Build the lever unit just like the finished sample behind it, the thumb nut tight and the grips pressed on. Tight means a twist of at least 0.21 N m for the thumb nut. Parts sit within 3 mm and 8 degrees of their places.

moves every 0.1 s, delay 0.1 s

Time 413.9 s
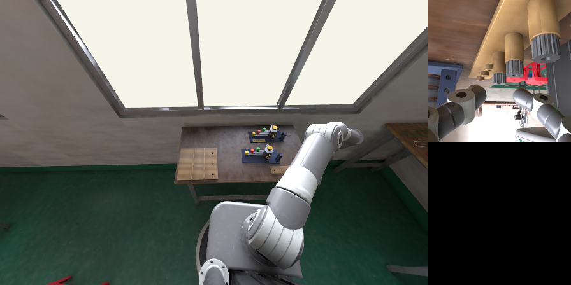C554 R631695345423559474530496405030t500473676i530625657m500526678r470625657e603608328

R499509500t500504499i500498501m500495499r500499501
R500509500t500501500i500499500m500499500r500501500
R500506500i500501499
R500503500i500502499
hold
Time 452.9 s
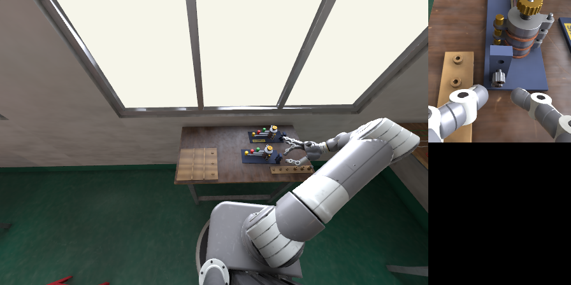C554 R618695359429570509508496600025t500474676i530624657m500523678r470624657e613577303

R511489496499500482500
R511490495499500481500
R511490495499500481500
R511490495499500482500
R511491495499500482500
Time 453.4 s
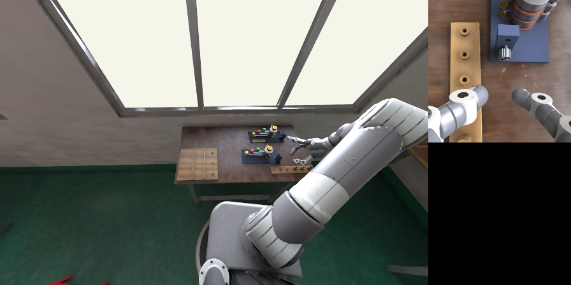C554 R625690356457590508507495600026t500474676i530624657m500524678r470624657e600559302

R510493495499500482500
R510495495499500482500
R511496495499500481500t500499500
R511497494499500481500
R510499494499500482500
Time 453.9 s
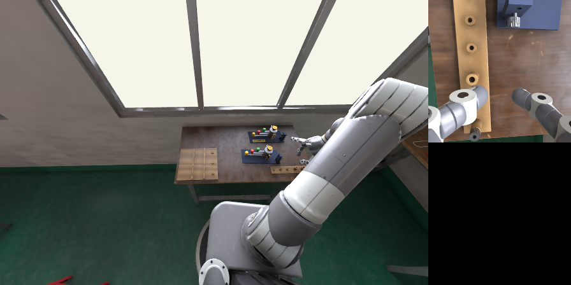C554 R632687353489599507506494600027t500474676i530624657m500524678r470624657e585548302

R510500494499500482500
R511501494499500481500
R510502493498500481500
R510503493498500482500
R510504494499500482500
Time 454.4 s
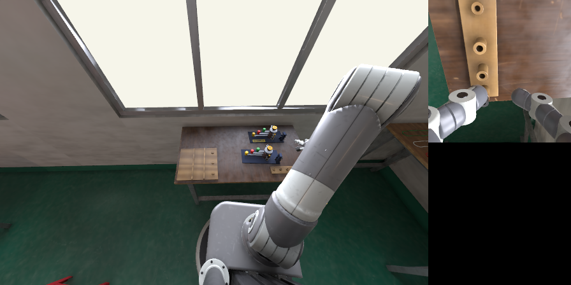C554 R639687349523597505504494600027t500474676i530624657m500524678r470624657e571545308

R511505493499500481500
R510505493498501481500
R510505494498501481500
R510507495498500483500
R510509495499500485500
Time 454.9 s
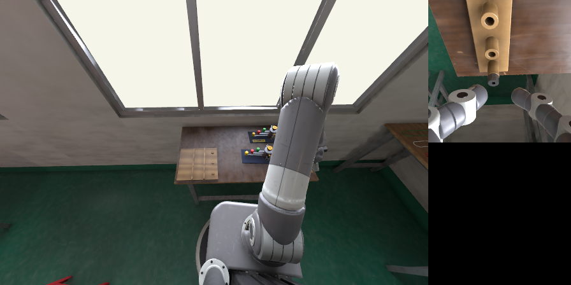C554 R646690346553585503503494600027t500474676i530624657m500524678r470624657e548556325

R508510496499500489500
R505509498499500493500
R503505498499500496500
R501502499
hold
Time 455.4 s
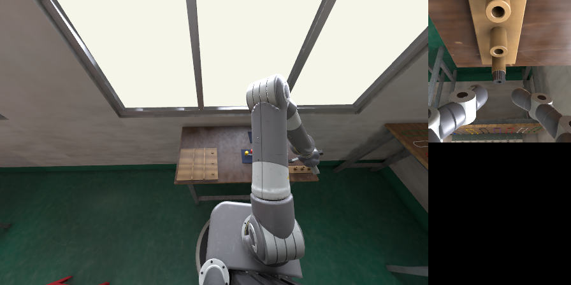C554 R649693344564577502503495600027t500474676i530624657m500524678r470624657e539567334

hold
R500501500
R499503500
R499506500
R500508500t500501500
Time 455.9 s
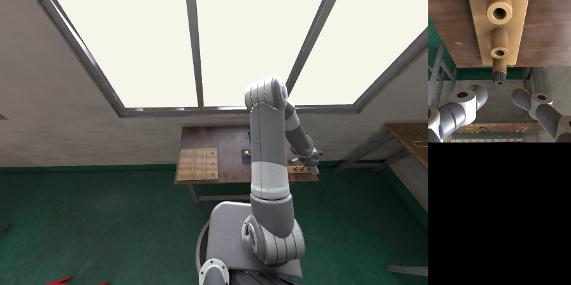C554 R649694344565576502503495600027t500474676i530624657m500524678r470624657e539568335

R500509500
R500508500
R500506501
R500504501
hold
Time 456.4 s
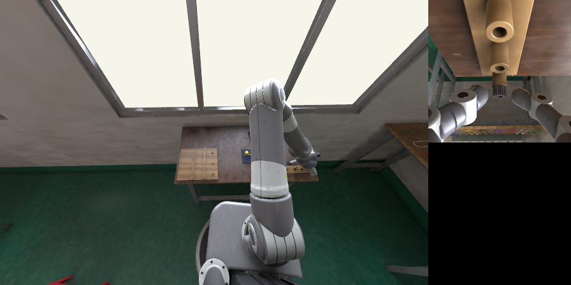C554 R649698345565576502502495600026t500474676i530624657m500524678r470624657e539571337

hold
hold
Rt500502499m500496499
R501499499t500507498i500497503m500489497r500497503
Rt500503499i500499500m500495498r500499500
Rt500508498i500497502m500489496r500497502
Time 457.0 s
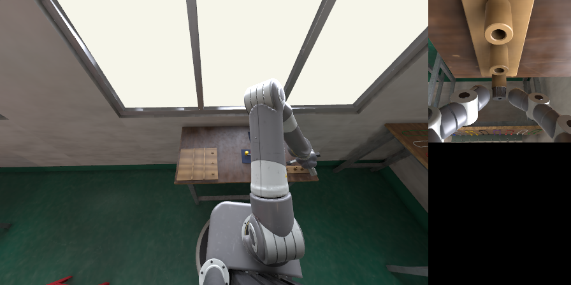C554 R649698345565576502503495600015t500478675i530622659m500517676r470622659e540571337

Rt500500501i500502498m500500501r500502498
Rt500504499i500498502m500493499r500498502
Rt500509497i500494505m500485495r500494505
Rt500512495m500481491
Ri500492506m500483492r500492506
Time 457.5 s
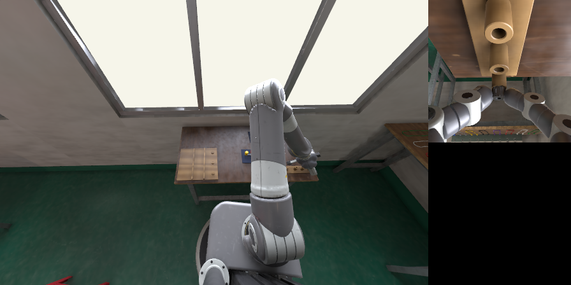C554 R649698345565576502502495600010t500480675i530618663m500514676r470618663e540571336

Rt500513495i500492506m500481492r500492506
Ri500492505r500492505
Ri500492505r500492505
Ri500492505r500492505
Ri500492505r500492505
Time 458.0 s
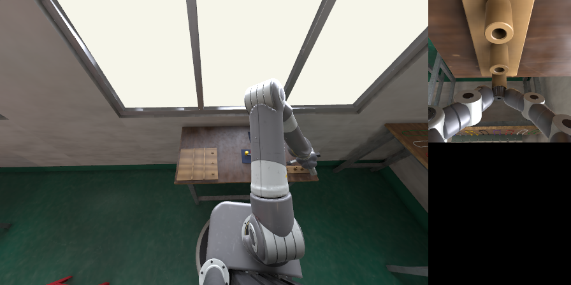C554 R649698345565576502503495600010t500481674i530606670m500514676r470606670e540571336

R500499500i500492505r500492505
R500497500
R500494500
R499491499
R499489499
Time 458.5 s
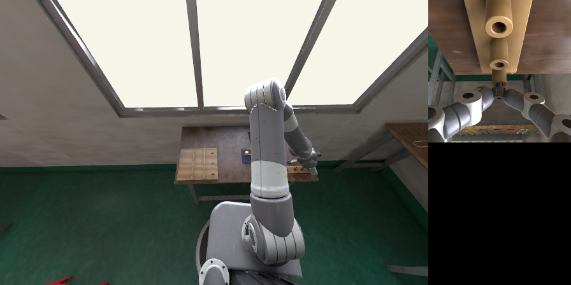C554 R649696344565576502503495600010t500481674i530598675m500514676r470598675e539569335

R499487500
R500487500
R500487500500500501500
R498486501500500505500
R496486503500500510500
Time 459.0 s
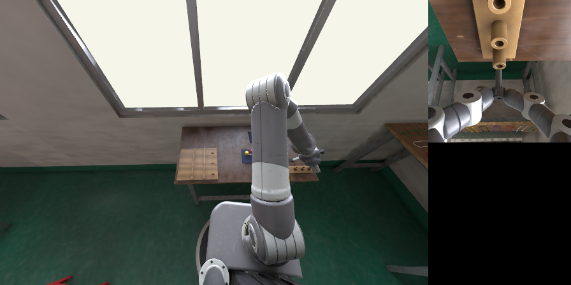C554 R648689344562578502502495600010t500481674i530598675m500514676r470598675e541561329

R495488504501500514500
R494489505501500517500e548466460
R494490506501500519500e547473461
R493492506501500519500e545481465
R492494506501499519500e541488470
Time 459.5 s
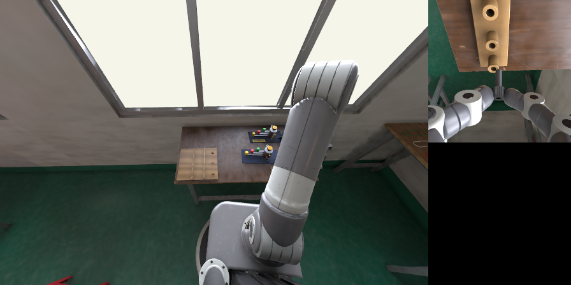C554 R644684347536593503504495600010t500481674i530598675m500514676r470598675e563545311

R491495506502499520500e537495475
R490497506502500520500e534500482
R490499507502500519500
R490502507501500519500
R489504507501499520500
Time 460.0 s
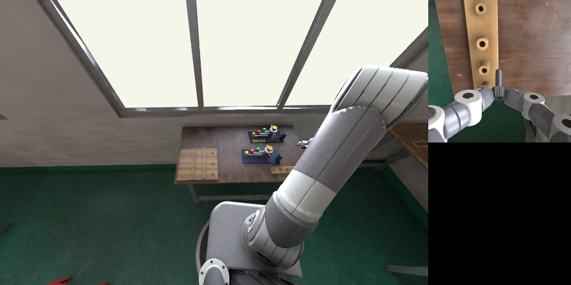C554 R638683350502600505505495600010t500481674i530598675m500514676r470598675e580546303

R489505507502499520500
R490504506502500519500
R489504506501500519500
R488504507501500519500
R489505507501500519500
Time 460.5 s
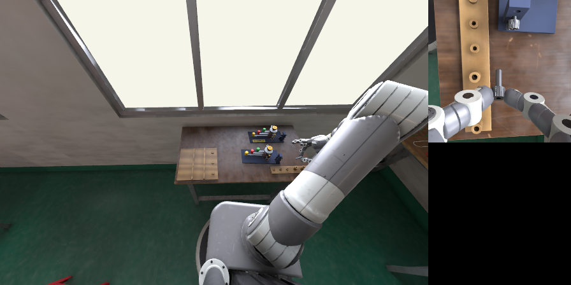C554 R631685354468594507506495600010t500481674i530598675m500514676r470598675e594555303

R489505506501500519500
R489505506501500519500
R488505506501500519500
R488506506501500519500
R487508506500500518500
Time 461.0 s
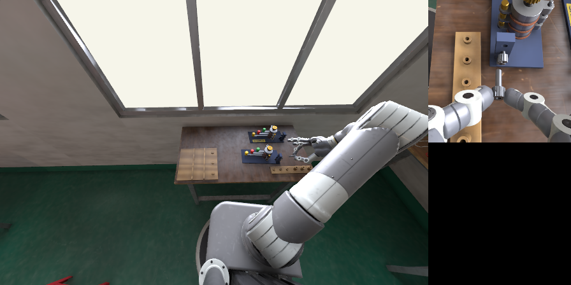C554 R624687357437578508507495600010t500481674i530598675m500514676r470598675e608570304

R487510505500500515500
R488511504501500511500t500512496m500480491
R490509502501500507500
R493507501500500504500
R495505501500500503500
